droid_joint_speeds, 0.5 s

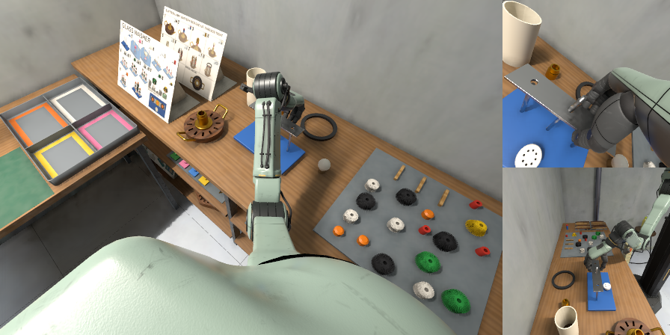R joints -41 34 95 -23 -96 30, 626 381 156, 3 1 -100, 100 3 3, 42, tips 20 25 149, 27 86 150, 5 85 150, -16 83 145. Torso joints 658. Base. Camera 83 48 767, 42 38 -82, 67 -74 0

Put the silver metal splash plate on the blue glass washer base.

[0.00, -0.11, -0.11, 0.00, 0.20, 0.08, 0.76, 0.000, 0.000, 0.000, 0.000, 0.000, 0.000, 0.000, 0.000, 0.000, 0.000, 0.000, 0.000, 0.000, 0.000, 0.000, 0.000]
